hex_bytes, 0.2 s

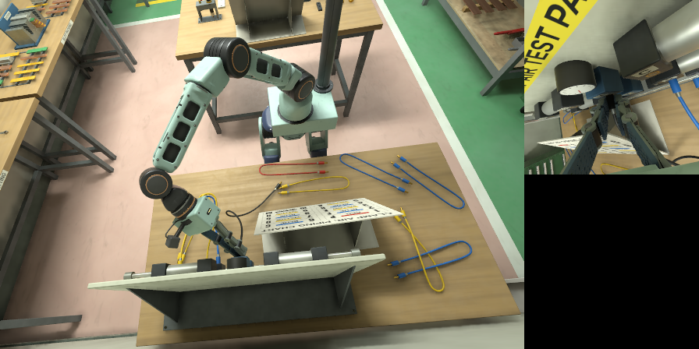R -143 685 121, 54 74 -41, -82 57 -5, 13. Base. Camera 967, -10 89 45, 99 11 0

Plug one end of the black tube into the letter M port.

8027FF801800800800D1A800800800
